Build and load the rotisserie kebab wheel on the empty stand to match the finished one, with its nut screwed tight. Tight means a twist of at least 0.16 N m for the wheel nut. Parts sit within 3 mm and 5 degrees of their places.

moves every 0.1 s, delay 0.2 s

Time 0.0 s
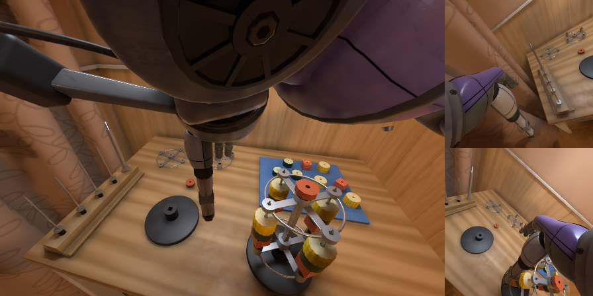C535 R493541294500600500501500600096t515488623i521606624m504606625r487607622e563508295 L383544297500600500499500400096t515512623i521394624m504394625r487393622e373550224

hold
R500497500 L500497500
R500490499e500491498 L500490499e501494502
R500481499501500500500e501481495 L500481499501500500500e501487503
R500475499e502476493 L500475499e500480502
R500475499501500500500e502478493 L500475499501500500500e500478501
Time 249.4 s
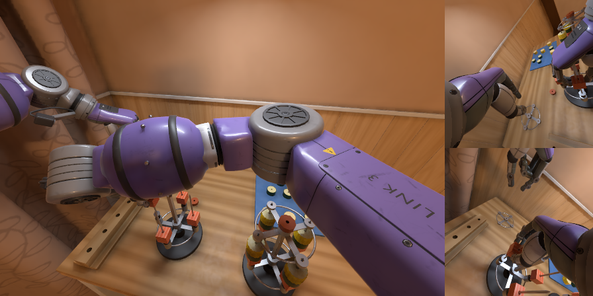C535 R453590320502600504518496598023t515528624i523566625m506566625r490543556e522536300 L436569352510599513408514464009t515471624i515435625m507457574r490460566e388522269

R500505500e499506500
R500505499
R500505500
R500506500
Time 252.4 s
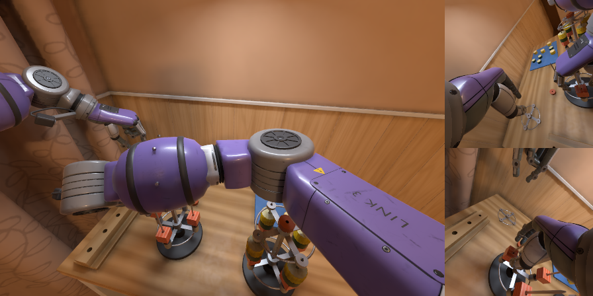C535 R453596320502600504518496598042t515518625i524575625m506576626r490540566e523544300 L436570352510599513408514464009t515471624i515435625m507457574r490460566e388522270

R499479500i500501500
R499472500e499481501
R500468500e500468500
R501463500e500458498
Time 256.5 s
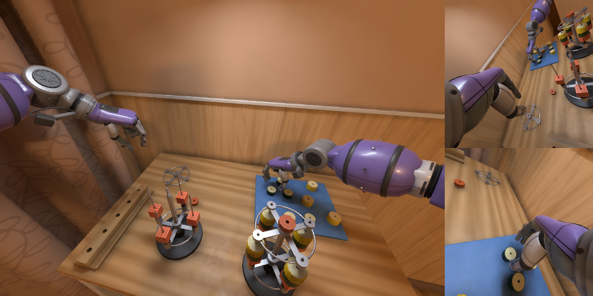C535 R550617358500600500444500583047t515515625i524578625m506578626r490540566e604550279 L436569352510599513408514464009t515471624i515435625m507457574r490460566e388522269

R500517500
R500520499
R501517499e497504502
R501512500
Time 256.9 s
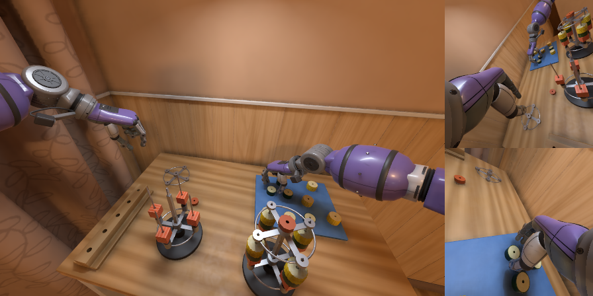C535 R550624358500600500444500583047t515515625i524578625m506578626r490540566e603553280 L436569352510599513408514464009t515471624i515435625m507457574r490460566e388522269

R500505501
hold
hold
R500500500t500504500i500498500m500497500
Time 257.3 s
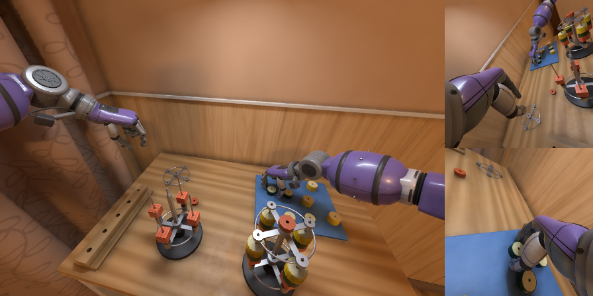C535 R550627358500600500444500583047t515515625i524578625m506578626r490540566e602553280 L436569352510599513408514464009t515471624i515435625m507457574r490460566e388522269

Rt500509500i500492500m500491500
Rt500502499i500498500m500498499
Rt500506499i500497500m500497499r500500499
Rt500502500i500498500m500497500r499500500
Rt500503500i500495500r500500501
Rt500503500i500495500m500496500r500500501
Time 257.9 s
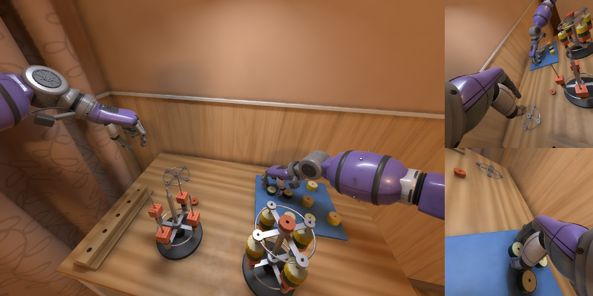C535 R550627358500600500444500583035t515522624i524573625m506572625r490540566e602553280 L436569352510599513408514464009t515471624i515435625m507457574r490460566e388522269

Rt500501500i500501500m500499500
Rt500505499i500499500m500498499r500500498
Rt501510498i499497499m500496498r500500497
Rt501508498r500500497
Rt500506499m500496499r500500497
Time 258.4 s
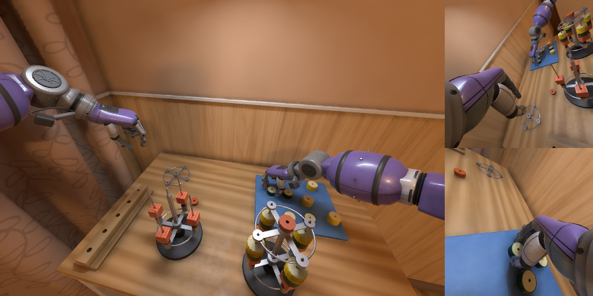C535 R550627358500600500444500583030t515524624i524570625m506570625r490540565e602553280 L436569352510599513408514464009t515471624i515435625m507457574r490460566e388522269

Rt500506499r500500497
Rr500500497
Rt500507499r500500497
R500499500r500501497
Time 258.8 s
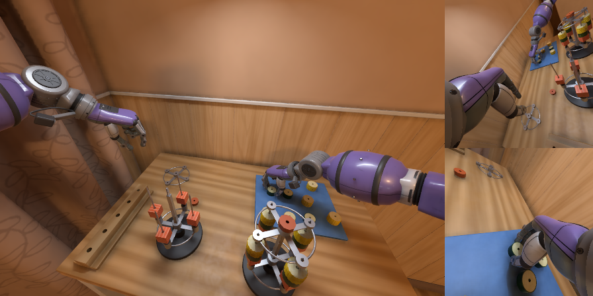C535 R550627358500600500444500583029t515524624i523569625m506569625r490540561e602553280 L436569352510599513408514464009t515471624i515435625m507457574r490460566e388522269

R500495500
R500491500t500508499m500496499r500501498
R499485500r500501498
R499480500t500508498
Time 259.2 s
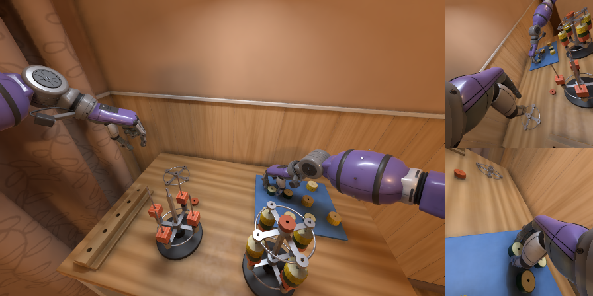C535 R550625358500600500444500583029t515525624i523569625m506569625r490541558e603552280 L436569352510599513408514464009t515471624i515435625m507457574r490460566e388522269

R499474500m500495499r500501499
R499470499500499500500i500496500r500501499
R494465497
R489464494499499500500t500508498i500496499
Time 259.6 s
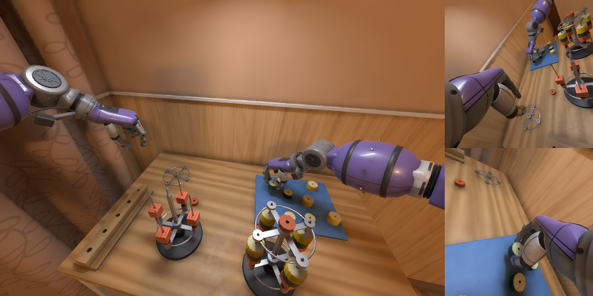C535 R550614358500600500443500582029t515525624i523569625m506569625r490543556e605548279 L436569352510599513408514464009t515471624i515435625m507457574r490460566e388522269

R482465492500498500500e501483502
R477469489500497500500t501509498
R473471486499497500500
R472472485499497500500
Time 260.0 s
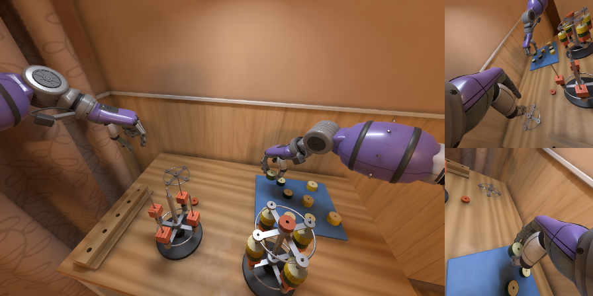C535 R542599354500600500441500581029t515525624i524569625m506569625r490543556e606541279 L435569352510599513408514464009t515471624i515435625m507457574r490460566e388522269

R473472485500496500500
R474472484500496500500
R473471484500497500500
R471471485500497500500e490484508
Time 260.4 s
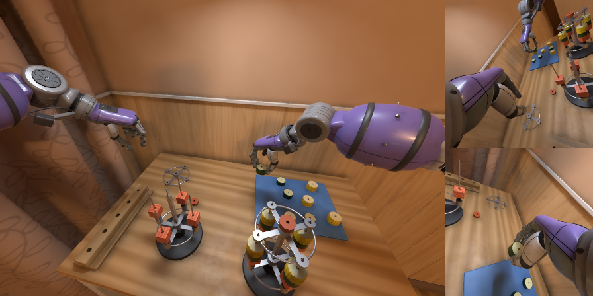C535 R530587347500600500437500577029t515525624i524569625m506569625r490543556e604537281 L436569352510599513408514464009t515471624i515435625m507457574r490460566e388522269

R470473486499497500500e487484510
R468475487499496500500e485486512
R467482488499496500500e483489514
R464484488500497500500e480490515
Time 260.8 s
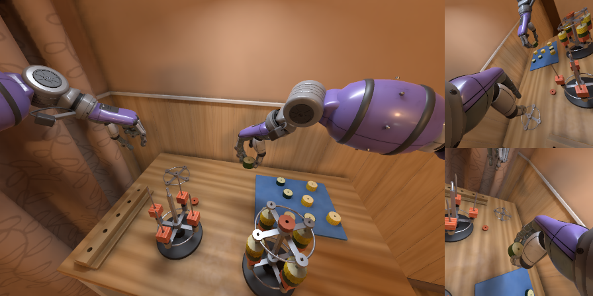C535 R517575342501600500433501574029t515525624i524569625m506569625r490543556e598531286 L435570352510599513408514464009t515471624i515435625m507457574r490460566e388522270

R460489489500497501500e476492516
R458494491500496501500e472494516
R458499493500496500500
R458500493500497500500
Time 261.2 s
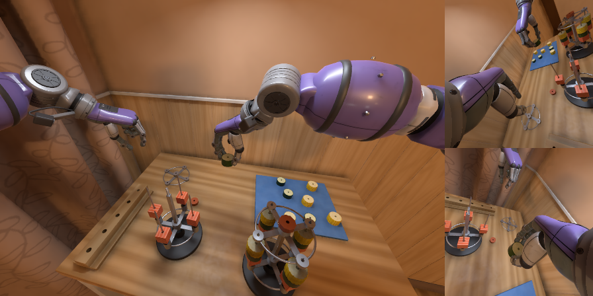C535 R500570336500600499429501571029t515525624i524569625m506569625r490543556e588527293 L435569352510599513408514464009t515471624i515435625m507457574r490460566e388522269

R460502493500497500500
R464500494501497500500
R468502494500497501500
R472504495500498501500e477498507
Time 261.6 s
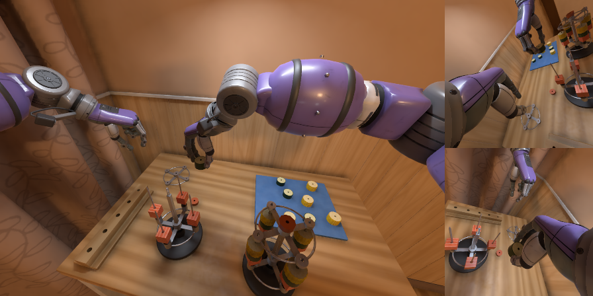C535 R483570334501600500426501567029t515525624i524569625m506569625r490543556e574526299 L435570352510599513408514464009t515471624i515435625m507457574r490460566e388522270

R477506496500499500500
R481506496501499500500
R486504497
R492503499500499500500
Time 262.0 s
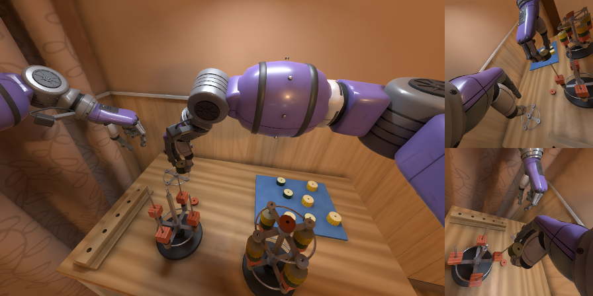C535 R472572332501600500424501565029t515525624i524569625m506569625r490543556e564526302 L435569352510599513408514464009t515471624i515435625m507457574r490460566e388522269

R496502500
hold
hold
hold
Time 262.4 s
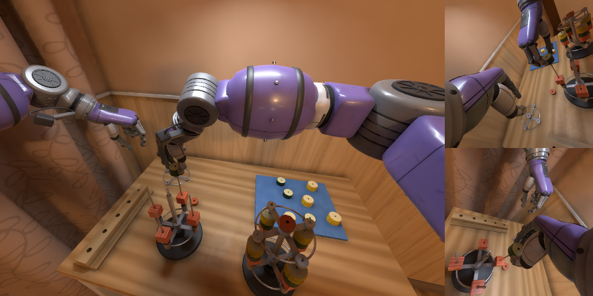C535 R469573331501600500424501565029t515525624i524569625m506569625r490543556e562526302 L435569352510599513408514464009t515471624i515435625m507457574r490460566e388522269

R501501499
R501502499
R501503499
R501504500
R500504500
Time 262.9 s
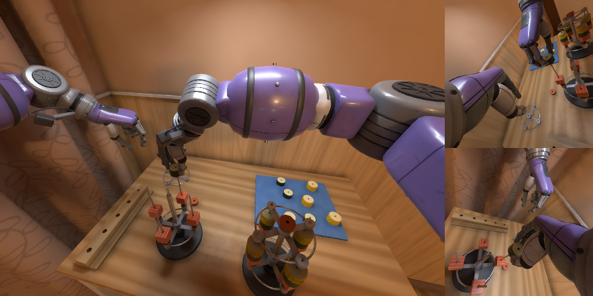C535 R470574331500600500424501565029t515525624i524569625m506569625r490543556e563527302 L436569352510599513408514464009t515471624i515435625m507457574r490460566e388522269

R500503500
R500503500m500494498
R500505501
R499505501
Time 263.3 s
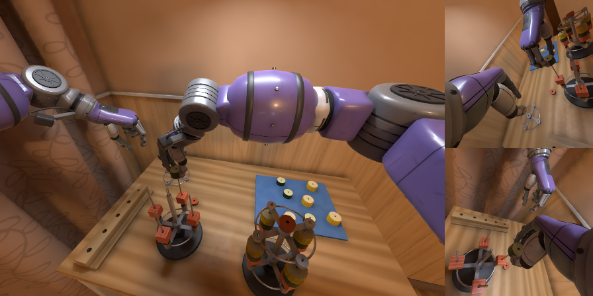C535 R470576331501600500424501565029t515525624i524569625m506569625r490543556e563528302 L435569352510599513408514464009t515471624i515435625m507457574r490460566e388522269

R499505500
R500506499
R501506499
R501505500
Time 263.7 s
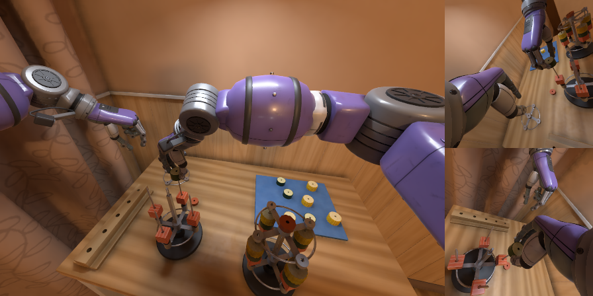C535 R470578331501600500424501565029t515525624i524569625m507569625r490543556e563529303 L435569352510599513408514464009t515471624i515435625m507457574r490460566e388522269

R500505500
R500505500
R500505500
R500505501
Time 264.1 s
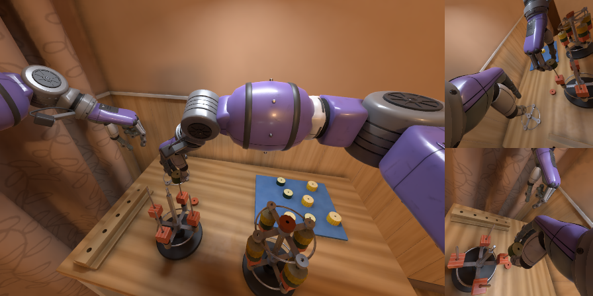C535 R470580331501600500424501565029t515525624i524569625m507569625r490543556e563531303 L435569352510599513408514464009t515471624i515435625m507457574r490460566e388522269

R500506500
R500506500
R500506500
R500505500
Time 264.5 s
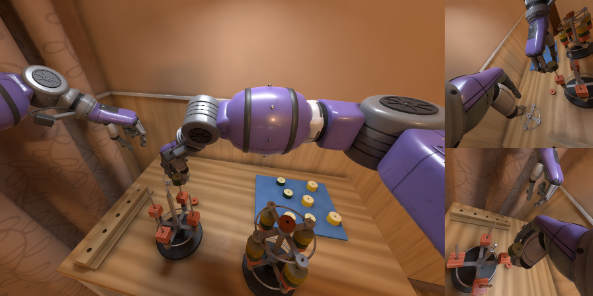C535 R470583331500600500424501565029t515525624i524569625m507569625r490543556e563532303 L436569352510599513408514464009t515471624i515435625m507457574r490460566e388522269

R500505499
R500506499
R500506500
R500505500
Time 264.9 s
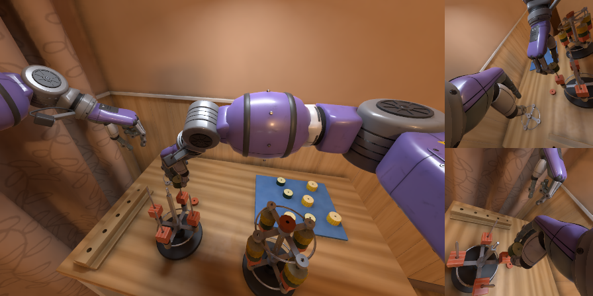C535 R470585331501600500424501565029t515525624i524569625m507569625r490543556e563533303 L436569352510599513408514464009t515471624i515435625m507457574r490460566e388522269

R500505500
R500506501
R500505501e500500500
R500505500e500499500
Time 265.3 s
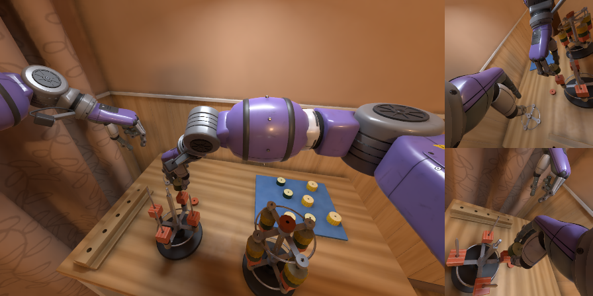C535 R470588331501600500424501565029t515525624i524569625m507569625r490543556e563535303 L436569352510599513408514464009t515471624i515435625m507457574r490460566e388522269

R500505500
R500506500
R500505500
R500505500
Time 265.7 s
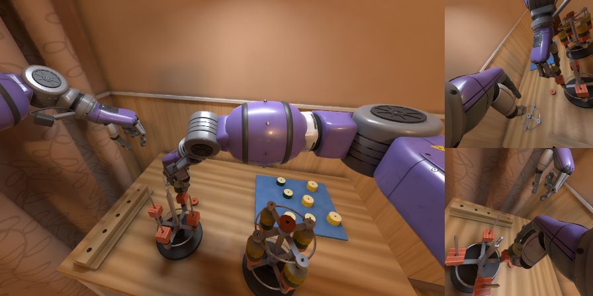C535 R470590331501600500424501565029t515525624i524569625m507569625r490543556e563536303 L436569352510599513408514464009t515471624i515435625m507457574r490460566e388522269

R500506500
R500506500
R500506500
R500505500
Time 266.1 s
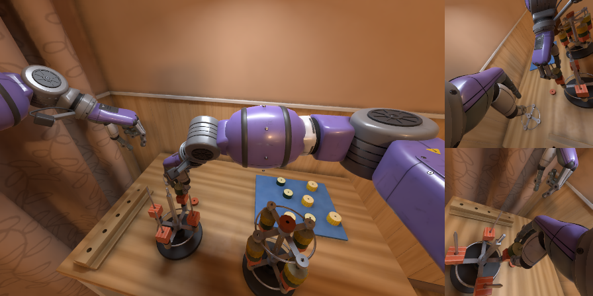C535 R470593331501600500424501565029t515525624i524569625m507569625r490543556e563537303 L436569352510599513408514464009t515471624i515435625m507457574r490460566e388522269

R500505499
R500505499
R500506500
R500505500
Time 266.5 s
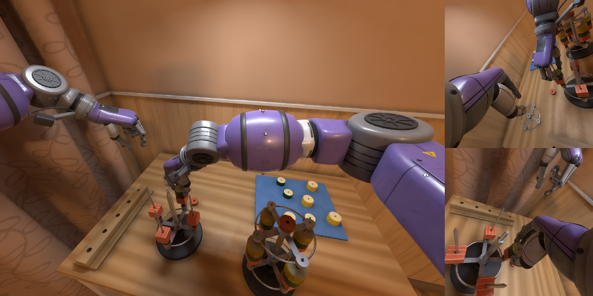C535 R470595331500600500424501565029t515525624i524569625m507569625r490543556e562538303 L436569352510599513408514464009t515471624i515435625m507457574r490460566e388522269

hold
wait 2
Rt501505499i500498500m500497499
Rt501500500i500499500m500499500
Rt500499500i500501500m500501500
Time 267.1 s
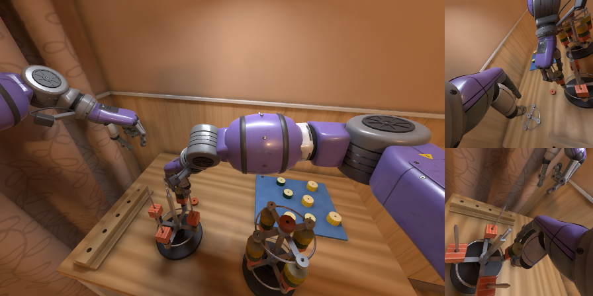C535 R470596331501600500424501565029t515525624i524569625m507569625r490543556e562539303 L436569352510599513408514464009t515471624i515435625m507457574r490460566e388522269

Rt499499500i500502500m500502500
Rt499498500i500503500m500503500
Rt500497500i500503500m500503500
Rt500493500i500507500m500508500r500499504
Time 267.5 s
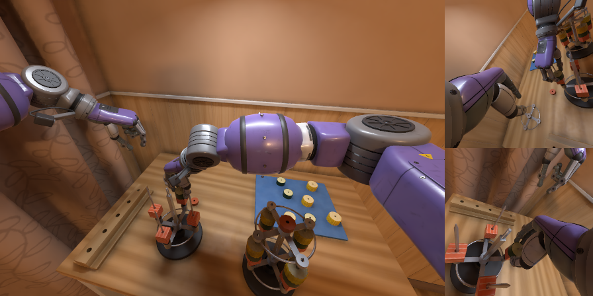C535 R470596331501600500424501565032t515523624i524571625m507571625r490543556e562539303 L436569352510599513408514464009t515471624i515435625m507457574r490460566e388522269

Rr500499505
Rt500495500r500499505
Rr500499505
Rr500499505
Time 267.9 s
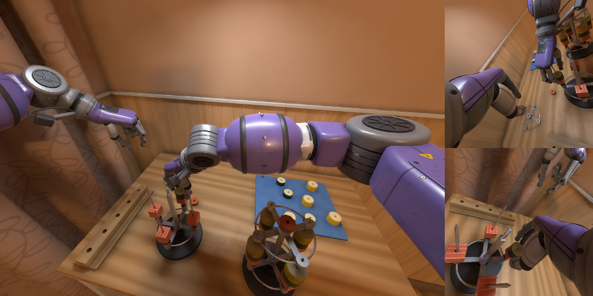C535 R470596331501600500424501565046t515517624i524578625m507578626r490542560e562539303 L436569352510599513408514464009t515471624i515435625m507457574r490460566e388522269

Rr500499504
hold
hold
hold
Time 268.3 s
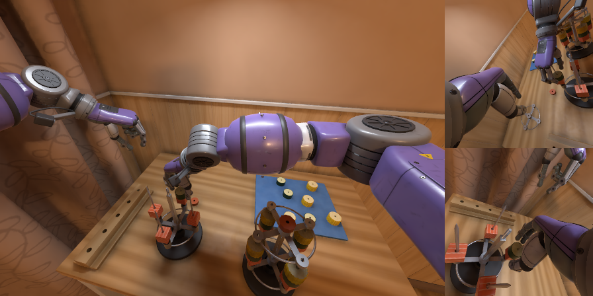C535 R470596331501600500424501565048t515515624i524578625m507579626r490540566e562539303 L436569352510599513408514464009t515471624i515435625m507457574r490460566e388522269

hold
R500495500i500501500
R500490501
R500484501
R500479500
R500473499e501483499
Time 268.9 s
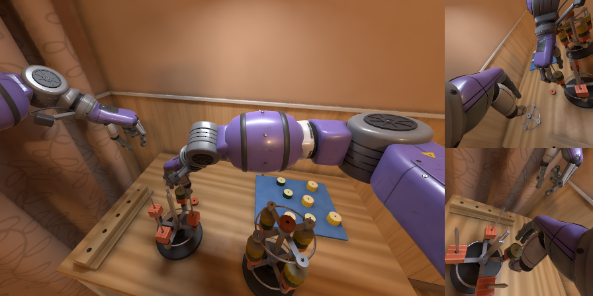C535 R470593331501600500424501565049t515515624i524579625m507579626r490540566e563537303 L436569352510599513408514464009t515471624i515435625m507457574r490460566e388522269

R501469500e501480499
R501463501e501478498
R503462502
R514469504500499500500
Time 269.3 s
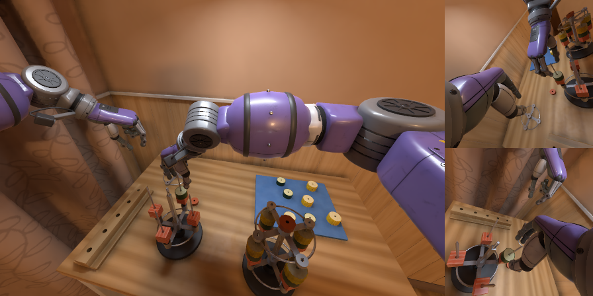C535 R470581331500600500424500565049t515515624i524579625m507579626r490540566e563529303 L436569352510599513408514464009t515471624i515435625m507457574r490460566e388522269

R528484506500498500500
R537494508500497500500
R542500508500497500500
R542503507499497500500e535505487
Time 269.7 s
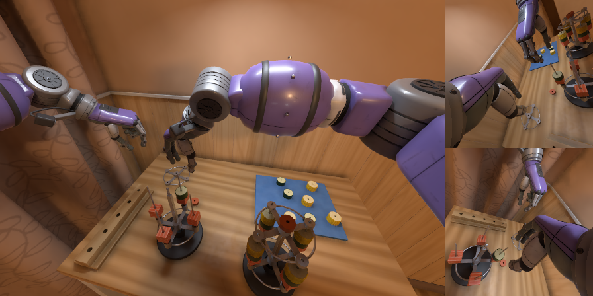C535 R479570333500600500422500563049t515515624i524579625m507579626r490540566e573526300 L436570352510599513408514464009t515471624i515435625m507457574r490460566e389522270

R542502507499496500500e534504485
R542502507500496500500e532505484
R543503508500497500500
R541506510500497500500
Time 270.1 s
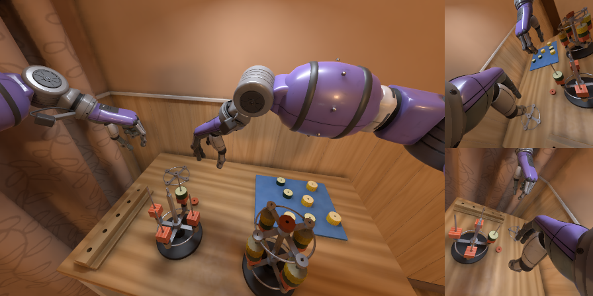C535 R497571336500600500419500559049t515515624i524579625m507579626r490540566e588529293 L435569352510599513408514464009t515471624i515435625m507457574r490460566e388522269

R540508513500497499500
R538512516499497499500
R537515519499497500500
R534518520500497500500
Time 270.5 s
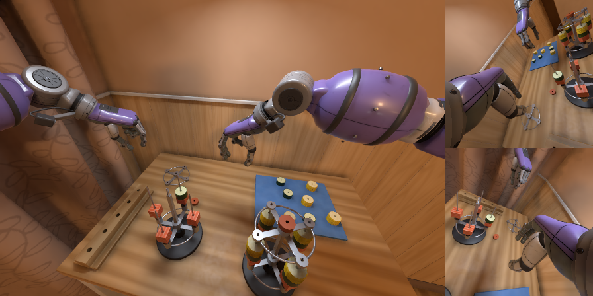C535 R515574341500600500416500555049t515515624i524579625m507579626r490540566e598533287 L435569352510599513408514464009t515471624i515435625m507457574r490460566e388522270

R533519520500497500500e507508494
R533518520500498500500
R532517520500498499500
R533518520500497499500
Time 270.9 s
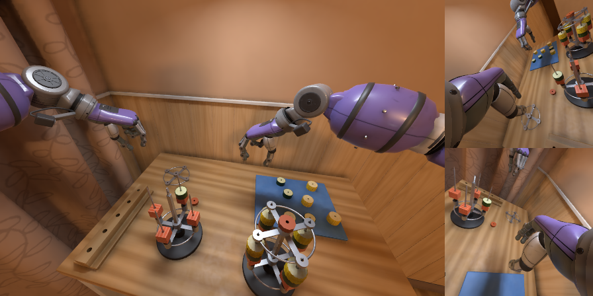C535 R530581350500600499414500551049t515515624i524579625m507579626r490540566e601538284 L435569352510599513408514464009t515471624i515435625m507457574r490460566e388522269

R533519521500497500500
R532518522501498500500
R533519523501498499500
R533519522500497500500
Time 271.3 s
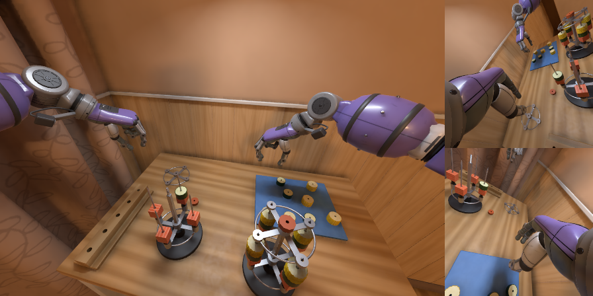C535 R545589359500600499412500548049t515515624i524579625m507579626r490540566e600543285 L436569352510599513408514464009t515471624i515435625m507457574r490460566e388522270

R531520520500497500500
R526524516501498499500
R520529512
R511530508500499499500
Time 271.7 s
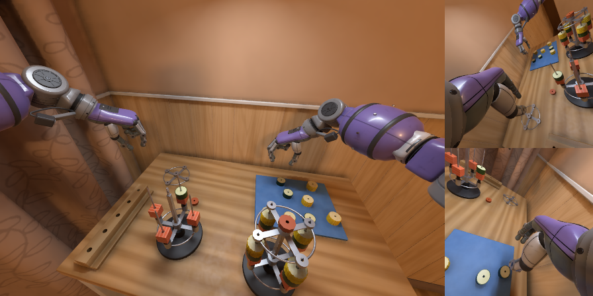C535 R559598368499600499410500544049t515515624i524579625m507579626r490540566e594548289 L436569352510599513408514464009t515471624i515435625m507457574r490460566e388522270

R504529504
R501524501
R501520499e498506500
R501515499e499504500
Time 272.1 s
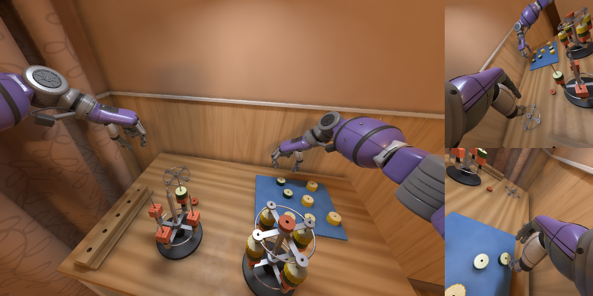C535 R563611371500600499410500543049t515515624i524579625m507579626r490540566e588554292 L435569352510599513408514464009t515471624i515435625m507457574r490460566e388522270

R501511500e497504500
R500506500
hold
hold
